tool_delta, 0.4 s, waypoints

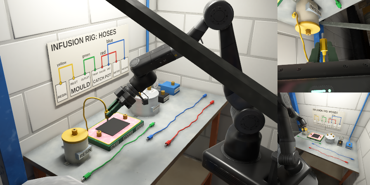R -132 543 1020, -71 64 -29, 37 -1 -93, 17. Base. Camera 782, 0 40 92, 100 1 0

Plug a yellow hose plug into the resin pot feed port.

R439452571501497501483
